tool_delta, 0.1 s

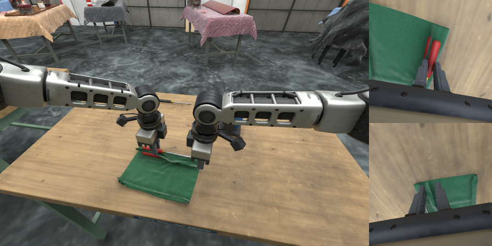R 52 415 274, 0 100 0, -26 0 -97, 20. L -102 440 343, 0 100 0, 24 0 97, 13. Base. Camera 1325, 0 68 73, 100 0 0

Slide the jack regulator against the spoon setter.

R500500500 L500498501500500500493 B500500500
